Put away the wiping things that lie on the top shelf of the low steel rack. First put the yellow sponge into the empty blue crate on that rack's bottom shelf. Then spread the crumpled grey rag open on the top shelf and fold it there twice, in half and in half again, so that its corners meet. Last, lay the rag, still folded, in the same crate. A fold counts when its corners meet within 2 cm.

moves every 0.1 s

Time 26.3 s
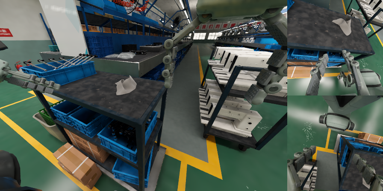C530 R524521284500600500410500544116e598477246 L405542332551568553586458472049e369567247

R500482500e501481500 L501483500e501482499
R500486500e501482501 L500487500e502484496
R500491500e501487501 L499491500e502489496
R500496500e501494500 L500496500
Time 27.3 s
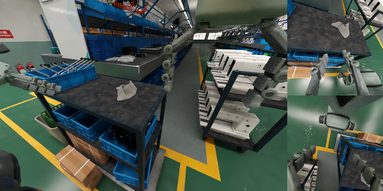C530 R524523284500600500410500544116e599477246 L405544332551568553586458472049e369568246

L501500501
L502501503
L504502504499500499500e501503507
L505503505498501498500e502506511
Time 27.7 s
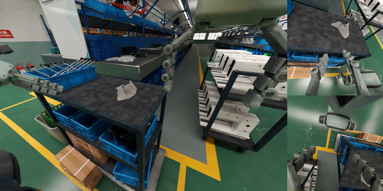C530 R524523284500600500410500544116e599477246 L406545333551568552586457472049e370569247

L507505507498501498500e502505511
L509505509498501497500e502504512
L511505510497501497500e502504514
L512506511497502497500e503505517
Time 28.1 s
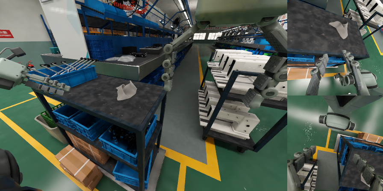C530 R524523284500600500410500544116e599477246 L411547337556568548583452472049e371571253

L514507512497502497500e504505519
L516506514496502498500e504504521
L518505515496502498500e505503524
L520505515496502498500e506503524
